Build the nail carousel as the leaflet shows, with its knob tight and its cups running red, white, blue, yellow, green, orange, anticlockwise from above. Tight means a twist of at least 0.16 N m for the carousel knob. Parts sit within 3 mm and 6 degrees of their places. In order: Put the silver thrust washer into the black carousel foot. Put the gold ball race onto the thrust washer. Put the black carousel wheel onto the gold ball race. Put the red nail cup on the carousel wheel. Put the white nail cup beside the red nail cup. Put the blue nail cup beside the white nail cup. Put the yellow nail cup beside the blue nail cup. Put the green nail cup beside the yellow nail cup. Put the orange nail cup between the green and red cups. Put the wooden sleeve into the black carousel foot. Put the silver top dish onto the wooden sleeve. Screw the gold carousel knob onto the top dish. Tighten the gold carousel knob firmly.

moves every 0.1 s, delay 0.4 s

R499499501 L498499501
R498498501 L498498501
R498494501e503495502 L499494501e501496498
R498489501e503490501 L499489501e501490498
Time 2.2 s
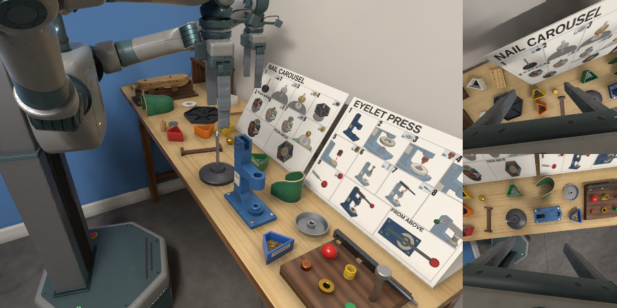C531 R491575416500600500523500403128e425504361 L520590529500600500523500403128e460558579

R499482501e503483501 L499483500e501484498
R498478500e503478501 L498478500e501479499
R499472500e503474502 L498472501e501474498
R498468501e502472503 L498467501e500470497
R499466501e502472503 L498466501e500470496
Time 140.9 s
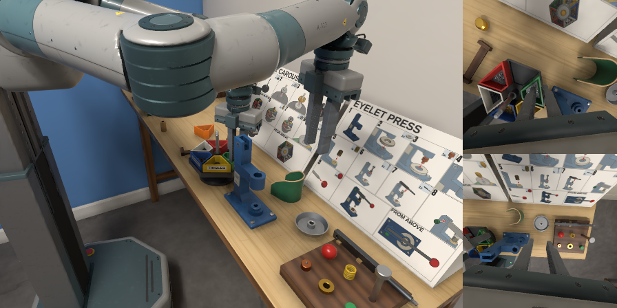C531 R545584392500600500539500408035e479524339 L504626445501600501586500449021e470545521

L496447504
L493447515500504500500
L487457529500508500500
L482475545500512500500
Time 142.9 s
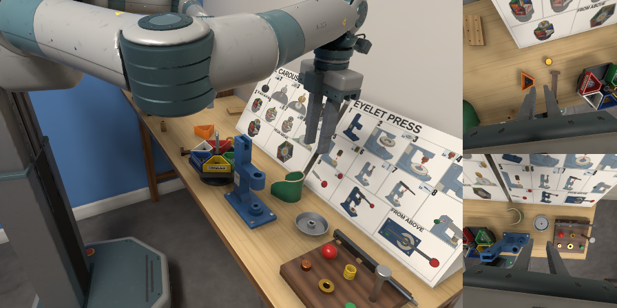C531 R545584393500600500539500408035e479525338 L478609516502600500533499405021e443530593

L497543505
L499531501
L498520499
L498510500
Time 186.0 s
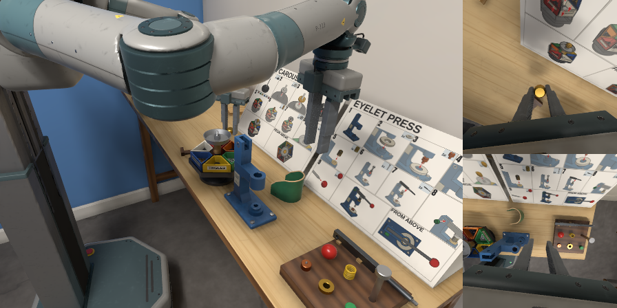C531 R545583393500600500540500408034e479526338 L499627506501600501590499456030e453545576

L487461442500487500500
L487465438500487500500
L487472436499487500500
L487478436499488500500e521492446
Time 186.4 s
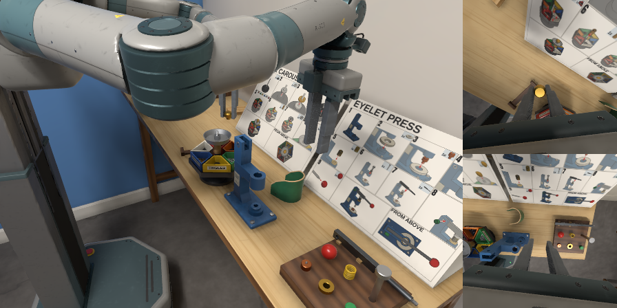C531 R545583393500600500540500408034e479526338 L497611496501600501593499463030e457538572

L488487439499490500500
L488494445500493500500
L490502457500495500500
L492506469
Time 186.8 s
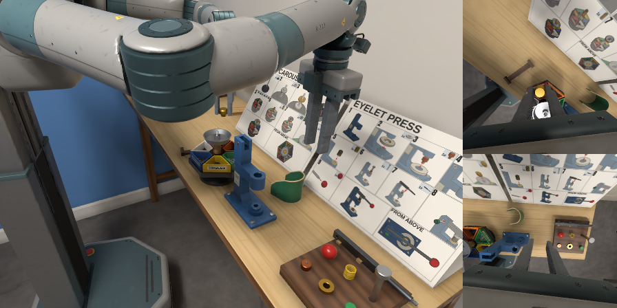C531 R545583392500600500540500408034e479526339 L492599472501600501598499480030e467533553

L495510483499498500500
L497510493
L499508499
hold
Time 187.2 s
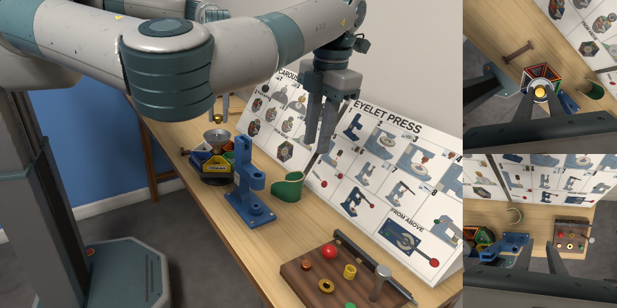C531 R545583392500600500540500408034e479526339 L489598456500600501599500487030e470533540

hold
hold
hold
hold
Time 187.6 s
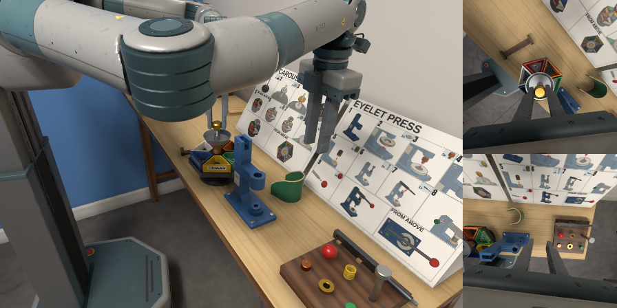C531 R545583393500600500540500408034e479526339 L489602453500600501599500488030e470536536

L498500501
L498501501
L498502501
L498502501
L499502501
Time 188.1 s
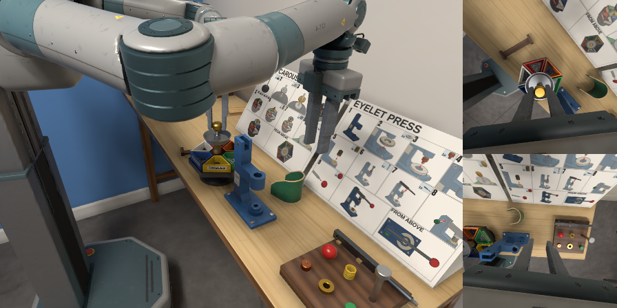C531 R545583392500600500540500408034e479526339 L489602453500600501599500488030e470536536

hold
hold
hold
hold
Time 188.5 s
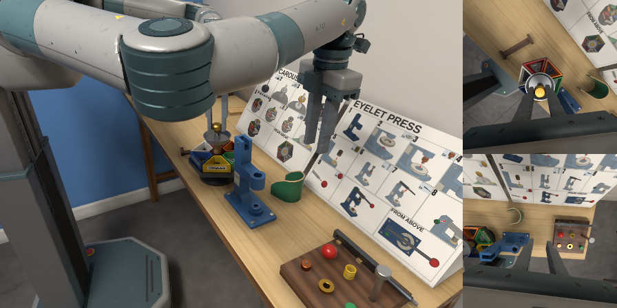C531 R545583393500600500540500408034e479526339 L489603453500600501599500488030e470537536

L499500500
L499501500
L499502501
hold
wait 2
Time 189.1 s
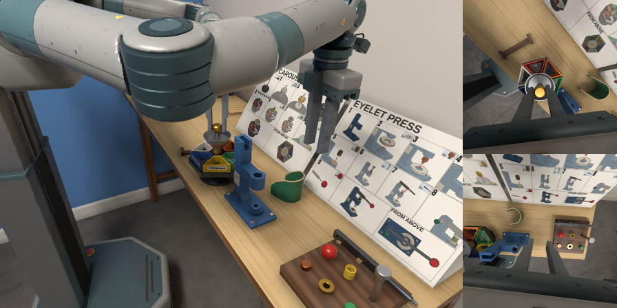C531 R545583393500600500540500408034e479526339 L489604453500600501599500488030e470537536

L499499501500508499500
L499500501500516499500
L499500501500527499500e502494499
Re502499502 L499500501500533499500
L499500501500537500500
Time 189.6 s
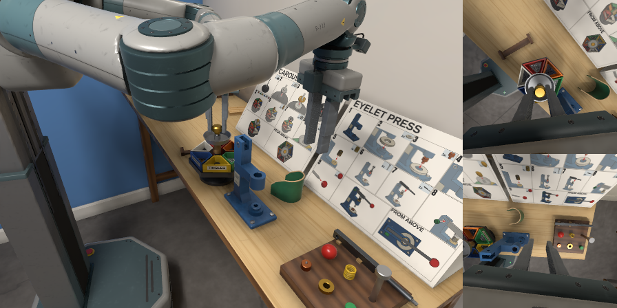C531 R545583392500600500540500408034e479526339 L489604453500600501599500488030e470537536

L499500501500539500500
L499500501500539500500
L499500501500539500500
L499500501500539500500e501493499
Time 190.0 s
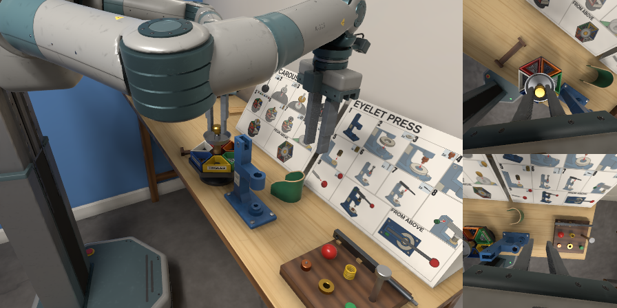C531 R545583393500600500540500408034e479526339 L489604453500600501593500463030e470536536

L499500501500539500500
L499500501500539500500
L499499501500539500500
L499499501500539500500
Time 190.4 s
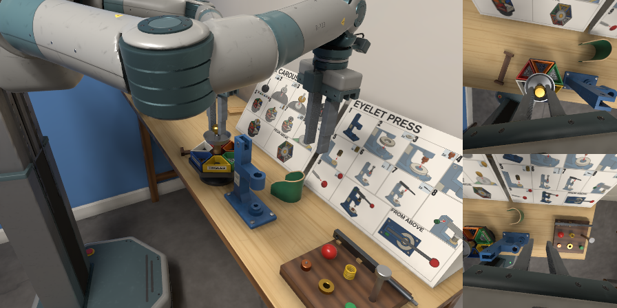C531 R545583393500600500540500408034e479525339 L489604453501600500567500426030e471534536

L499499501500539500500
L499499501500539500500
L499499501500540500500e501494499
L499499501500540500500
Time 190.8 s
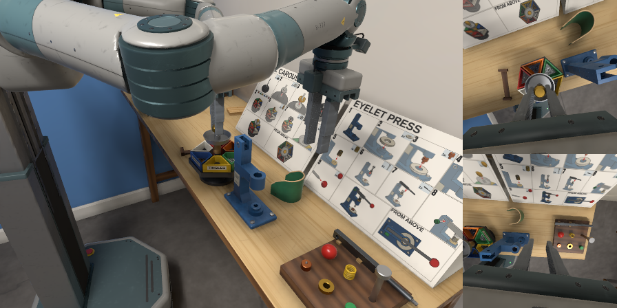C531 R545583393500600500540500408034e479525339 L489604453501600500521500402030e471531536

L499499501500539500500
L499499501500539500500
L499499501500539500500
L499499501500539500500
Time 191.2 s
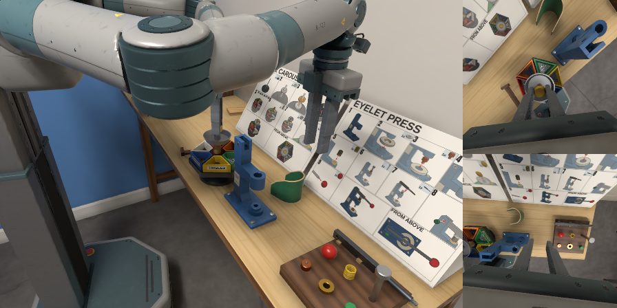C531 R545583393500600500540500408034e479525339 L489604454501600500480500402030e471530536

L499499501500539500500e501495498
L499499501500539500500
L499499501500539500500
L499499501500537500500
